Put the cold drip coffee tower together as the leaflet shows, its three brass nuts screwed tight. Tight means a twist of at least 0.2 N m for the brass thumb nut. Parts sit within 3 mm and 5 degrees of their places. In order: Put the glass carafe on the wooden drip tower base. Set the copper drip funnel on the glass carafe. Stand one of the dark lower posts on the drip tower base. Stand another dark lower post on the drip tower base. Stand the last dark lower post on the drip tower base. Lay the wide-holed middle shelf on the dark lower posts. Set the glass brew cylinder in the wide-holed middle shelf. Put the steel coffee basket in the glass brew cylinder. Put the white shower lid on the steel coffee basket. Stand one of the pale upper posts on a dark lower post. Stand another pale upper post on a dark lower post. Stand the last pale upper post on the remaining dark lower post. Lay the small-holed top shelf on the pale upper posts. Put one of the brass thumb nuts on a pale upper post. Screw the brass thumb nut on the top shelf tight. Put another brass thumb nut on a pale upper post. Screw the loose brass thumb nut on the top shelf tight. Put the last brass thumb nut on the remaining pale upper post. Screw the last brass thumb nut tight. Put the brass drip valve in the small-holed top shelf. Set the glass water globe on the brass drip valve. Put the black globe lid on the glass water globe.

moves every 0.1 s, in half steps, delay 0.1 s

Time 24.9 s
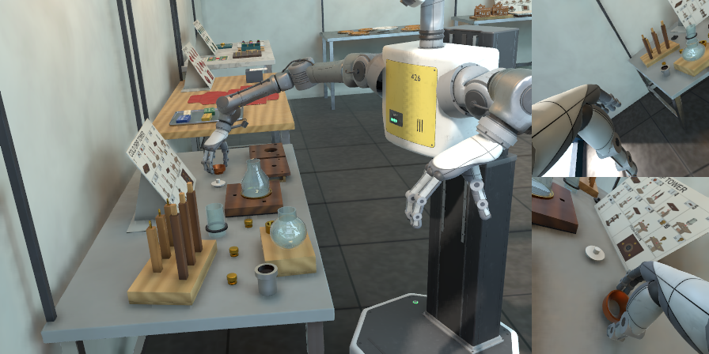C520 R441673755500600501431501428064t512509634i525590636m507589636r489544571e532587755 L574601463500600500600500502104t509510633i525388635m506387635r489387631e673593480

Rt501504500i500495500m500495500
Rt501504500i500495500m500495500
Rt501504500i500495500m500495500
Rt500499500i500495500m500499500
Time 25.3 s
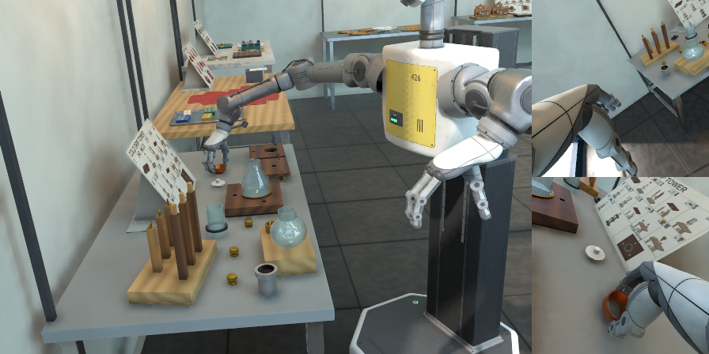C520 R441673755500600501431501428054t512513634i525584636m507584636r489544571e532587755 L574601463500600500600500502104t509510633i525388635m506387635r489387631e673593480

Ri500498500
Rt500507500i500498500m500496499r500500499
R501492501t501516498i499495499m500493498r500500497
R501484501t502520497i499493498m500491497
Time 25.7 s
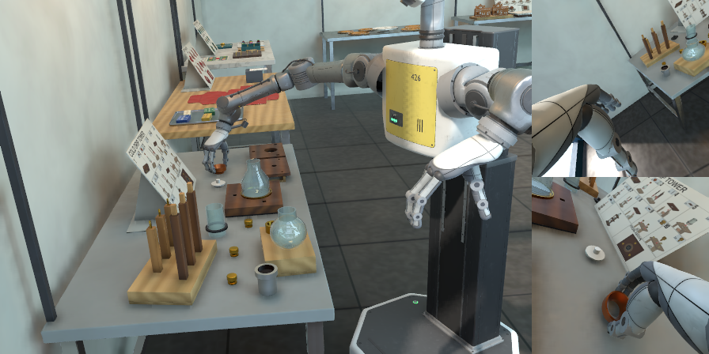C520 R441673755500600501431501428053t512513634i526582636m507582636r489544571e532587755 L574601463500600500600500502104t509510633i525388635m506387635r489387631e673593480

R501468499t501518497i499492498r500500497
R503456497t501519498i499490499m500489498r500500497e500466506
R503452500t501518498r500500497e501460504
R503456500t501519498r500500497
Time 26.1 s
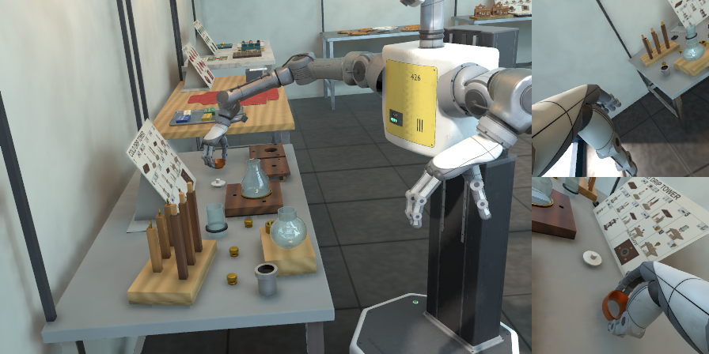C520 R441666755500600501431501428051t513515634i526582635m507582635r489544567e533582756 L574601463500600500600500502104t509510633i525388635m506387635r489387631e673593480

R503472500t501519497r500501497
Rt501520497i499492498r500501497
Rt501520497r500501497
Rt501519497
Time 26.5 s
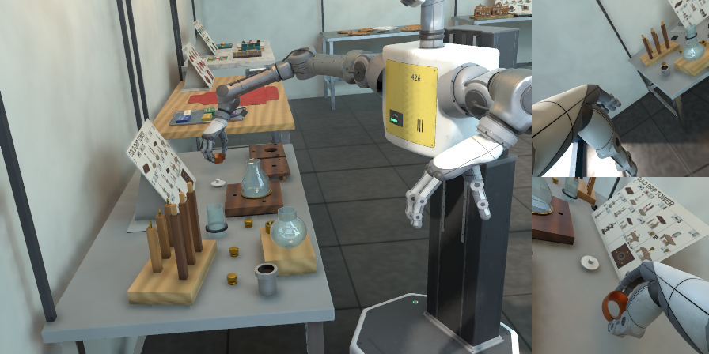C520 R441662755500600501431501428051t513515634i526581635m507581636r489545563e534577757 L574601463500600500600500502104t509510633i525388635m506387635r489387631e673593480

R503496494499496501500t501519497r500501498
R512484478499486501500t501519497
R524472458500474500500t501519497r500502499
R534460437500466500500t501519497
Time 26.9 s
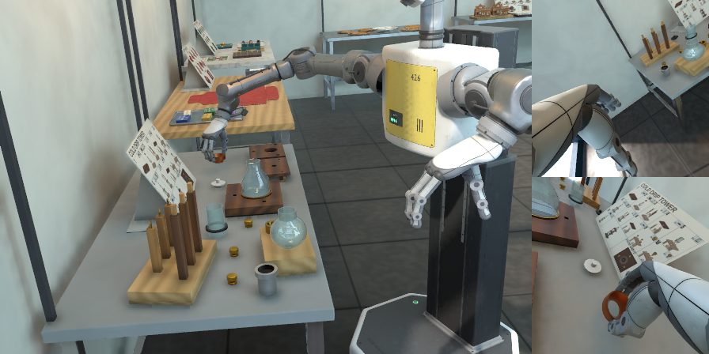C520 R442660752500600500436500423051t513515634i526582635m507582636r489546560e534577757 L574601463500600500600500502104t509510633i525388635m506387635r489387631e673593480

R540452420500462500500t501519497
R545446408500460500500t501519497
R548442402499458499500t501519497
R550444398499458499500t501519497e502444493
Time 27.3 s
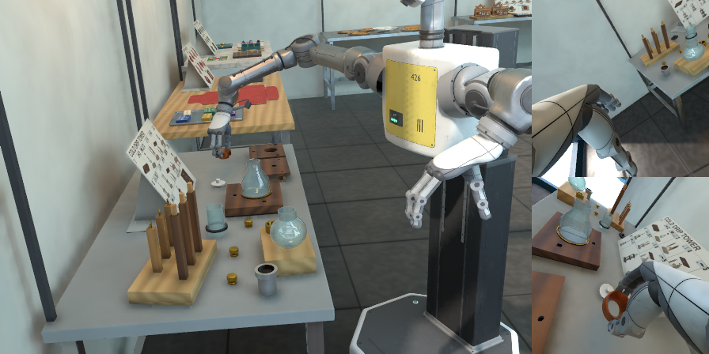C520 R451651734499600501460501408051t513515634i526582635m507582636r489547560e537566758 L574601463500600500600500502104t509510633i525388635m506387635r489387631e673593480

R550444395499460499500t501519497
R550444395499460499500t501519497
R550446395499460499500t501519497
R550448395499462499500t501519497
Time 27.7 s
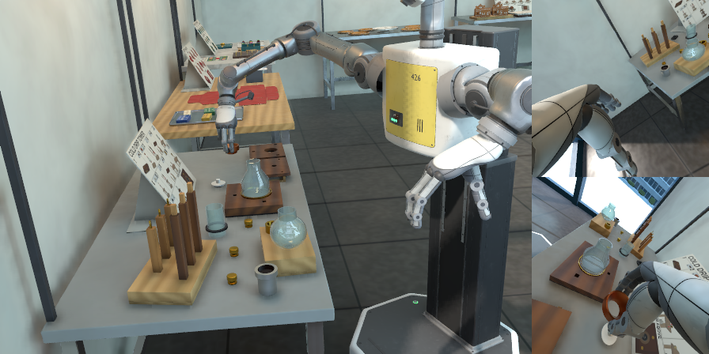C520 R461639712499600501490501401051t513515634i526581635m507582636r489547560e537554756 L574601463500600500600500502104t509510633i525388635m506387635r489387631e673593480

R550450395499462499500t501519497
R551456397497462497500t501519497i499492499
R551462400497466497500t501519497
R549474409499474499500t501519497
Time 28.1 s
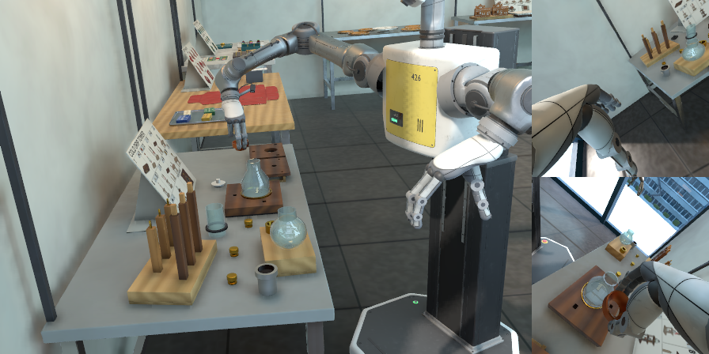C520 R471630689500600501517501402051t513515634i526581635m507582636r489547560e536554756 L574601463500600500600500502104t509510633i525388635m506387635r489387631e673593480

R546484423500482500500t501519497m500490497
R538498442497490500500t501519498
R528510460t501519498e487518495
R516524479t501519497
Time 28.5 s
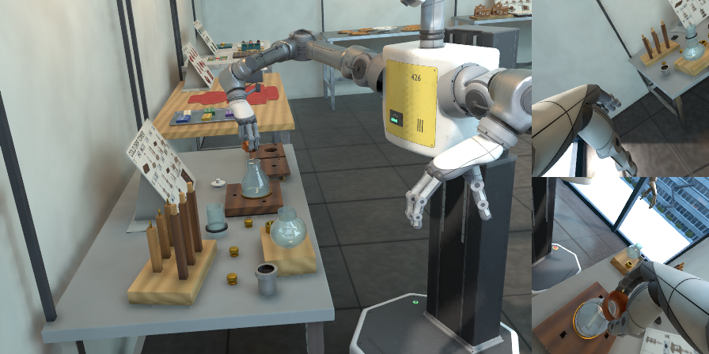C520 R480628674500600501529501404051t513515634i526582635m507582636r489547560e532560755 L574601463500600500600500502104t509510633i525388635m506387635r489387631e673593480

R507530493t501519497
R501520501t501519497
Rt501519497
Rt501519497
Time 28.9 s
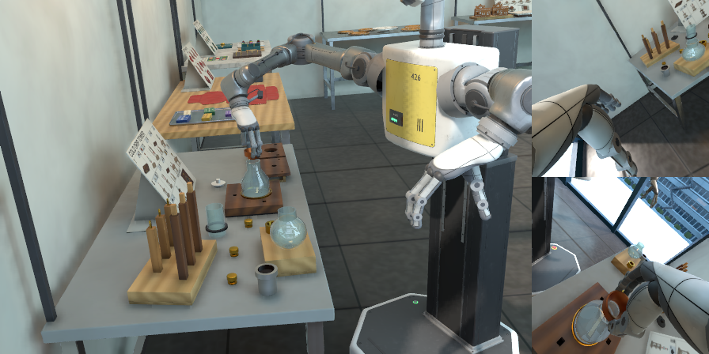C520 R481633672500600500529500404051t513515634i526582635m507582636r489547560e531564755 L574601463500600500600500502104t509510633i525388635m506387635r489387631e673593481

R503498500t501519497
Rt501519497
R500504503t501519497
R500510503t501519497
R500512503t501519497
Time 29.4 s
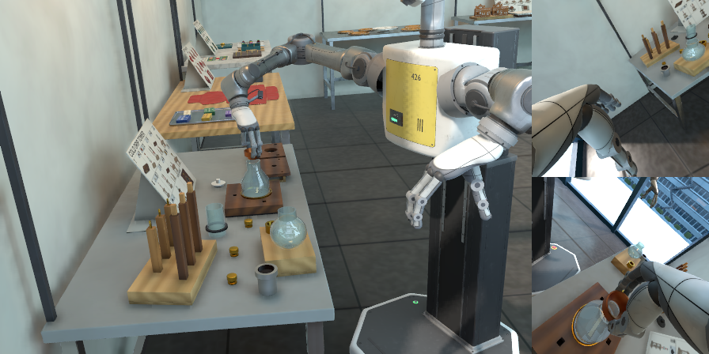C520 R481633672500600500529500404051t513515634i526582635m507582636r489547560e531564755 L574601463500600500600500502104t509510633i525388635m506387635r489387631e673593481

R501512501t501519497
R501512501501500501500t501519497
R504512502500500503500t501519497
R504514502500500503500t501519497
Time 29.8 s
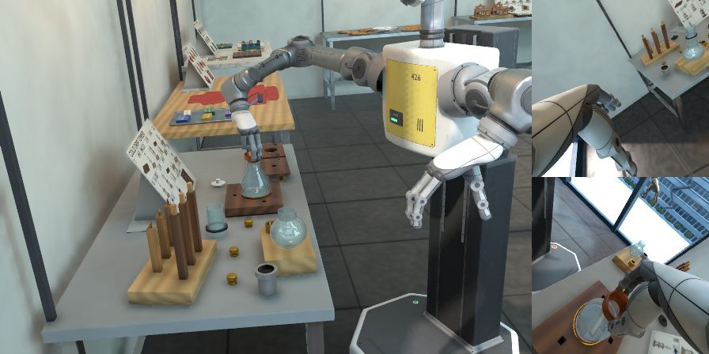C520 R481636673500600500529500404051t513515634i526582635m507582636r489547560e531566755 L574601463500600500600500502104t509510633i525388635m506387635r489387631e673593481

R503512500t501519497
R503508500t501519497
Rt501519497
Rt501519497
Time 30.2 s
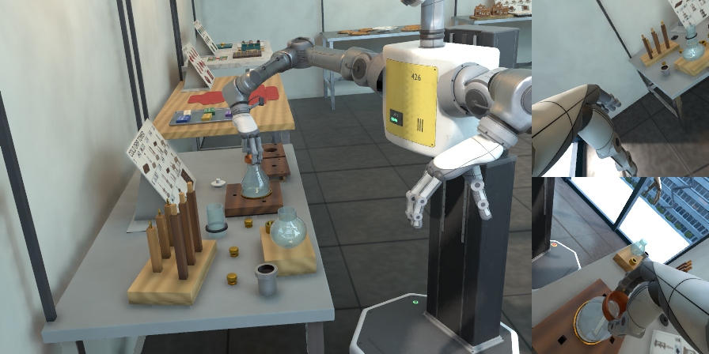C520 R481639672498600500529501404051t513515634i526581635m507581635r489547560e531567755 L574601463500600500600500502104t509510633i525388635m506387635r489387631e673593481

Rt501519497
Rt501519497
Rt501519497 Li499500500m500507500r500502500
Rt501519497 Li496500500m499528494r499521500
Rt501519497 Li493500500m499554474r499555485
Rt501519497 Li493500500m500555451r500563458
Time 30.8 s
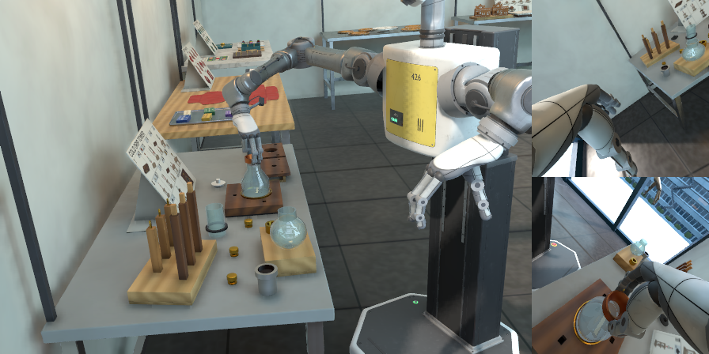C520 R481639672498600500529501404051t513515634i526581635m507581635r489547560e531567755 L574601463500600500600500502097t509510633i522387635m506407632r488400632e673593480

Rt501519497 Lm501534457r501544444
Rt501519497 Lm501511476r502516457
Rt501519497 Lm501502492
Rt501519497 Lm500501494r501500494
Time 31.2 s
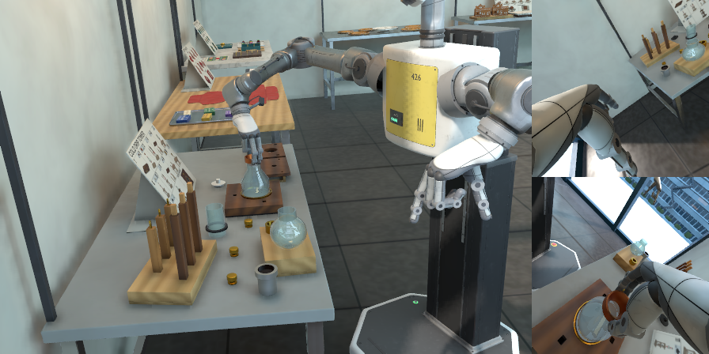C520 R481639672498600500529501404051t513515634i526581635m507581635r489547560e531567755 L574601463500600500600500502074t509510633i517388634m506453586r489457575e673593480

Rt501519497 Lr500500498
Rt501519497
Rt501519498
Rt501519498
Rt501519497
Rt501520497
Rt501520497
Rt501519497
Rt501519497
Rt501519497
Rt501519497
Rt501519497
Rt501519497
Rt501519497
Rt501519498
Rt501519498
Rt501519497
Rt502520497
Rt502520497
Rt501519497
Rt501519497
R501500501t501510500i499496500m500495499
R501496501t500501500i500500501m500499500
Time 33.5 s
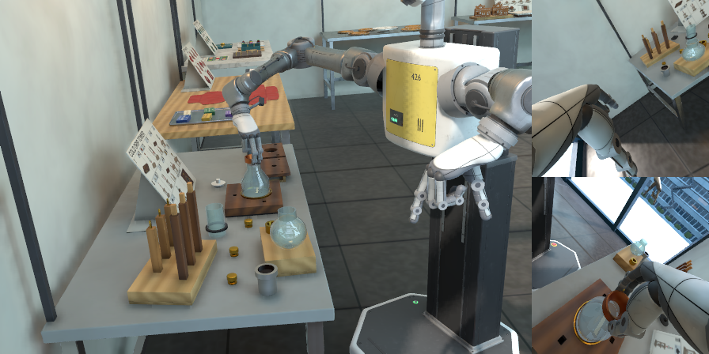C520 R481639672498600500529501404051t513514634i526581635m507581635r489547560e531567755 L574601463500600500600500502073t509510633i517388634m506453580r489457572e673593480

Rt500499500i500501500m500501500
hold
Rt500499500i500501500m500501500
Ri500501500m500501500
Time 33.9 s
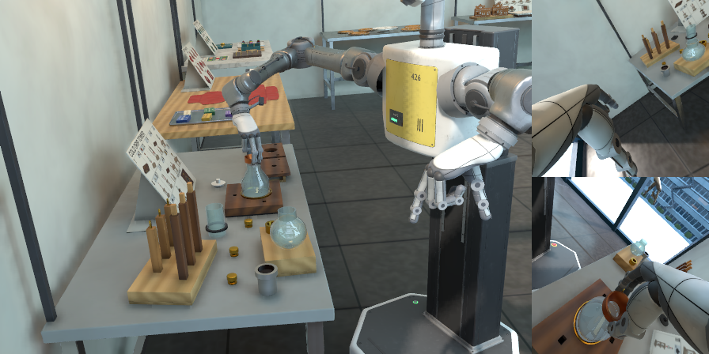C520 R481638672499600500529501404054t512512634i526583635m507583636r489547560e531567755 L574601463500600500600500502073t509510633i517388634m506453580r489457572e673593480

R503486503t499496500i500505500m500505500
R501464501t499494500i500510500m500510500r500498505
R498442504500504500500t499493500i500511500m500511500
R493422510500508500500t499496500r500499506
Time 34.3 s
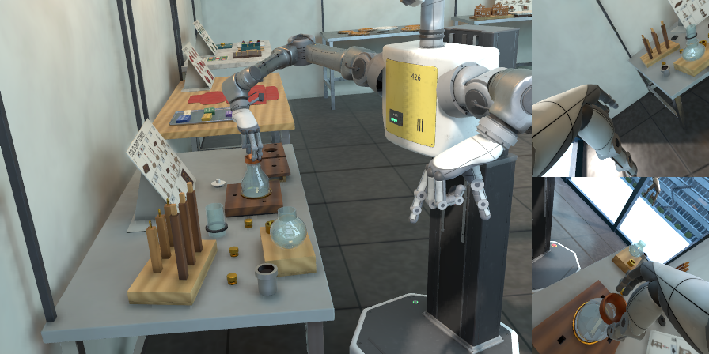C520 R481633673498600500528501404066t512508634i526590636m507590636r489546563e531565755 L574601463500600500600500502073t509510633i517388634m506453580r489457572e673593480

R485402517500512500500t500499500r500499506
R480388522499516499500t500501500r500499505
R477382525499518499500r500498504
R478378529499520499500r500499502
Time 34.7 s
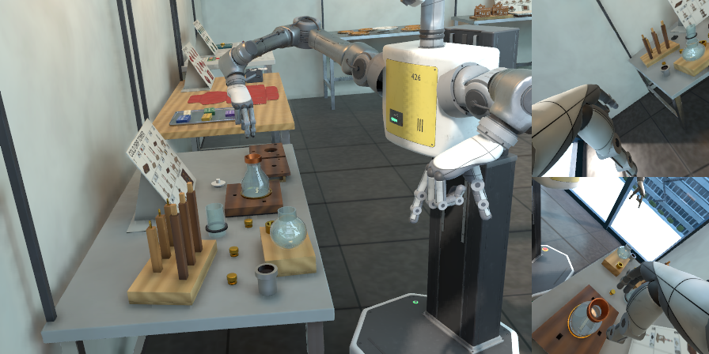C520 R477612676498600500519500402073t511506634i526595636m507595636r489544570e535549754 L574601463500600500600500502073t509510633i517388634m506453580r489457572e673593481

R479376531500520497500
R482378533500518497500e524452488
R482382533500516500500
R482386533500514500500
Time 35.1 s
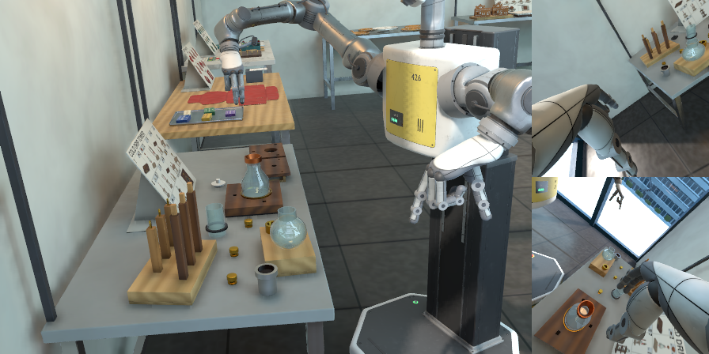C520 R472585682499600500505500400073t511506634i526595636m507595636r489543571e542532751 L574601463500600500600500502073t509510633i517388634m506453580r489457572e673593480

R484398532500512497500
R485416528500510497500
R490444521501508499500e467558512
R497478514e481530507
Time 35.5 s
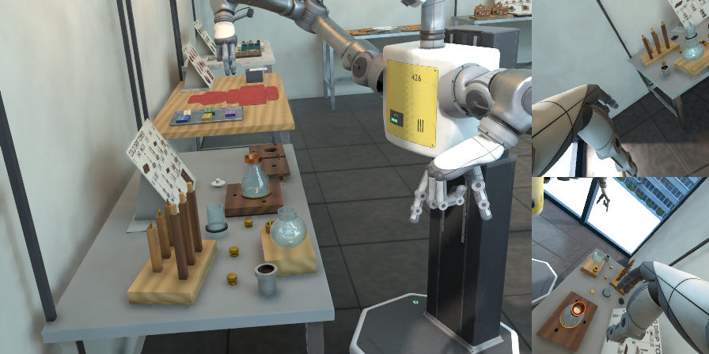C520 R468564688500600499496499400073t511506634i526595636m507595636r489543571e541535751 L574601463500600500600500502073t509510633i517388634m506453580r489457572e673593480

Re493512501
R506502500
hold
hold
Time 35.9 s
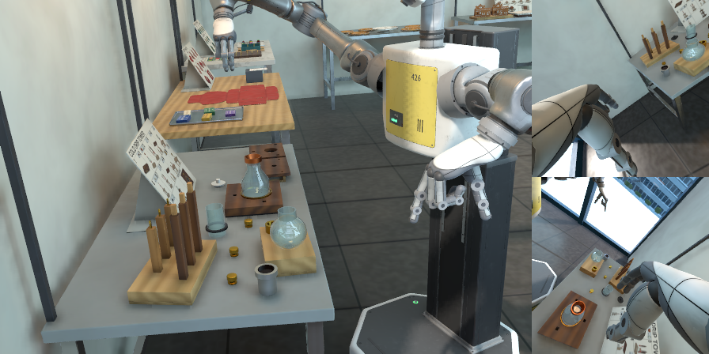C520 R468563689500600500495500400073t511506634i526595636m507595636r489543571e539538752 L574601463500600500600500502073t509510633i517388634m506453580r489457572e673593480

hold
hold
R503500503
hold
R503500503
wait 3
B502501495
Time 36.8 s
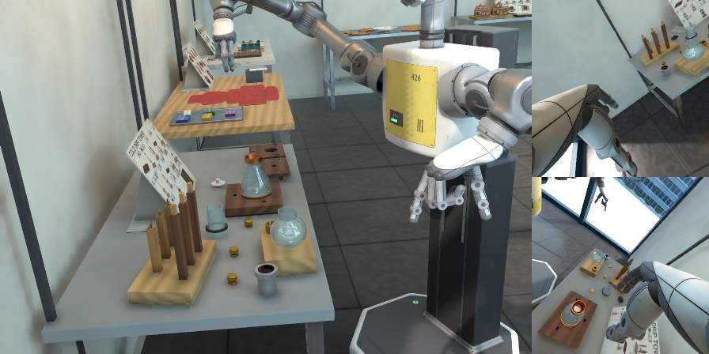C520 R468563689500600500495500400073t511506634i526595636m507595636r489543571e539538752 L574601463500600500600500502073t509510633i517388634m506453580r489457572e673593480

B505504483
B510507467
B516510453
B520513441
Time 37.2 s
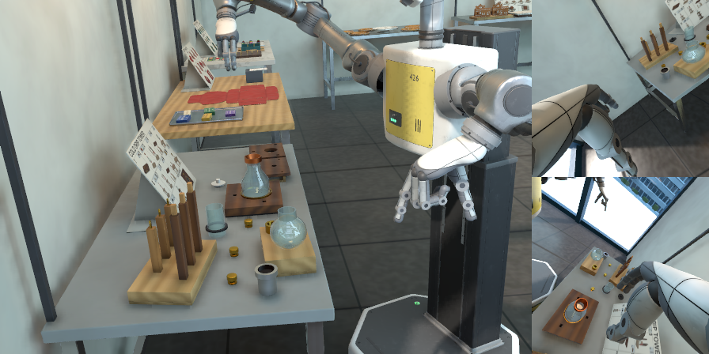C520 R471563695500600500490500401073t511506634i526595636m507595636r489543571e544538754 L564601463499600500600501497073t509510633i517388634m506453580r489457572e664593476

B522515434
B523515432
B522514434
B519512440
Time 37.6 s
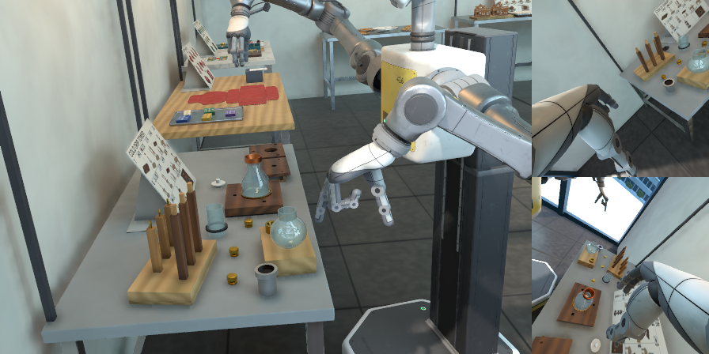C520 R479563713500600500471500404073t511506634i526595636m507595636r489543571e563538757 L528601468500600500598500478073t509510633i517388634m506453580r489457572e629593462

B515510452
B511507467
B506504482
hold
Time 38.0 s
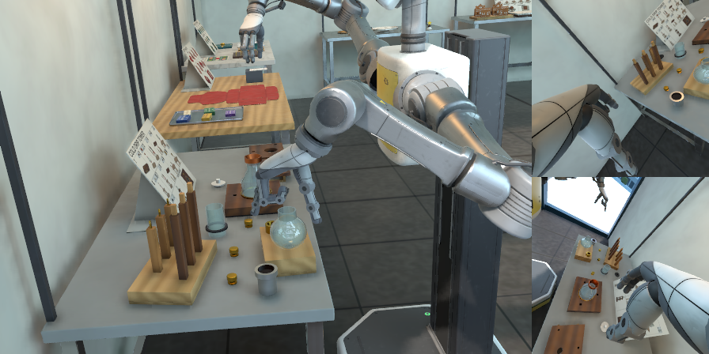C520 R489563726500600500458500409073t511506634i526595636m507595636r489543571e579538758 L501601477500600500593500464073t509510633i517388634m506453580r489457572e600593456

hold
hold
hold
hold
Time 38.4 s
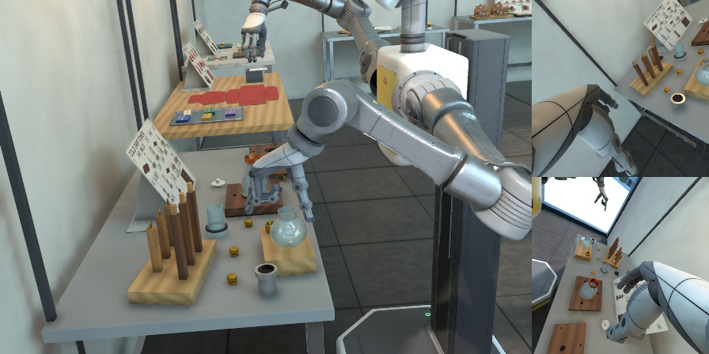C520 R490563727500600500457500410073t511506634i526595636m507595636r489543571e580538758 L500601478500600500593500463073t509510633i517388634m506453580r489457572e598593456

hold
hold
hold
hold
